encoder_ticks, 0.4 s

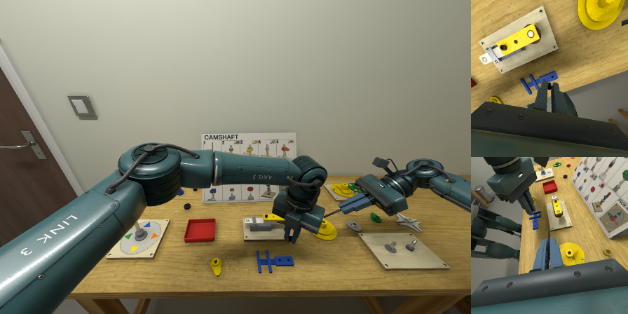R joints 59 70 -56 79 -46 86 -84, 460 -330 964, -1 82 -58, 100 0 -1, 4. L joints 98 -15 -101 69 -78 81 45, 405 -158 917, 0 0 -100, -59 -80 0, 9. Torso joints 355. Base. Camera 121 -1 1312, 89 -1 -46, -1 -100 0
2716,2841,1411,2952,1520,3032,1090,4,3164,1882,900,2830,1162,2972,2561,9,355,0,0,2048

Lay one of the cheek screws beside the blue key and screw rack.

2716,2841,1411,2952,1520,3032,1090,0,3150,1883,900,2849,1144,2966,2407,7,355,0,0,2048
